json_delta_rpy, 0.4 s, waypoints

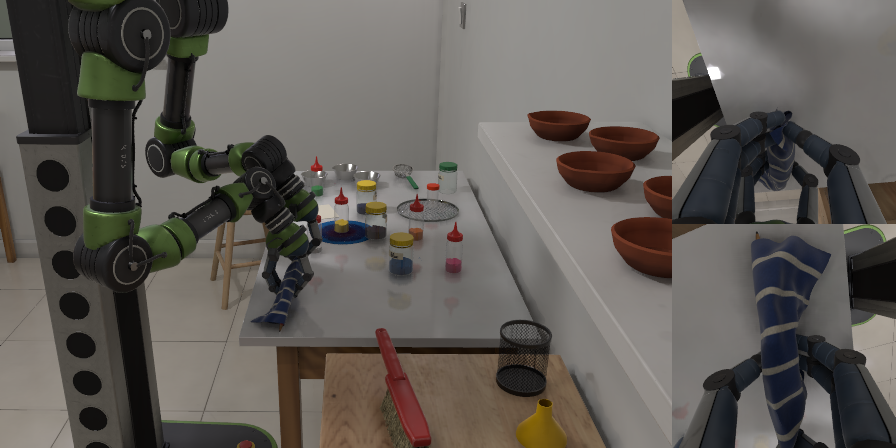R 303 -6 36, -1 0 -100, -99 16 1, 10, tips 0 -13 145, 12 14 146, -12 13 146. L 317 80 80, 1 0 -100, 99 -16 1, 0, tips 0 7 143, 12 -8 146, -12 -8 145. Base. Camera 507 -1347 728, -7 93 -37, 100 7 -1

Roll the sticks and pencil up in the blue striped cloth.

{"right": {"position": {"x": -0.7, "y": 0.0, "z": 0.2}, "thumb": {"thumb_x": 0.0, "thumb_y": -0.2, "thumb_z": 0.0}, "index": {"index_x": 0.0, "index_y": 0.3, "index_z": -0.1}, "middle": {"middle_x": 0.0, "middle_y": -0.2, "middle_z": 0.0}}, "left": {"position": {"x": 0.1, "y": 0.8, "z": 0.9}, "rotation": {"roll": -0.1, "pitch": 0.5, "yaw": 0.0}, "thumb": {"thumb_x": 0.0, "thumb_y": -1.7, "thumb_z": -0.8}, "index": {"index_x": 0.0, "index_y": 0.9, "index_z": -1.1}, "middle": {"middle_x": 0.0, "middle_y": 0.5, "middle_z": 0.2}}, "base": {"forward": 0.0, "left": -0.1, "turn_left": 0.0}}
